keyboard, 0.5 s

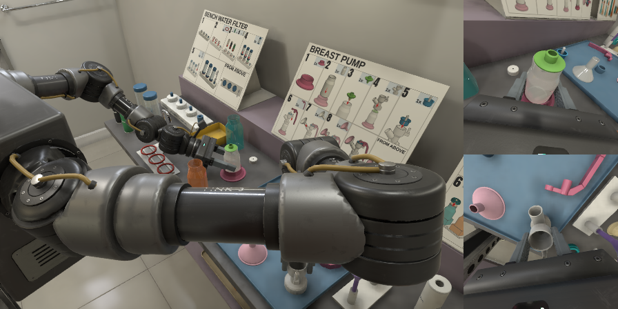R 105 635 450, 0 100 0, 98 0 -18, 42. L -34 660 863, 92 37 -14, -15 1 -99, 51. Base. Camera 710, -3 59 81, 100 6 0

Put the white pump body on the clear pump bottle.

R> a2 r40 w5 q4 x12 L> x11
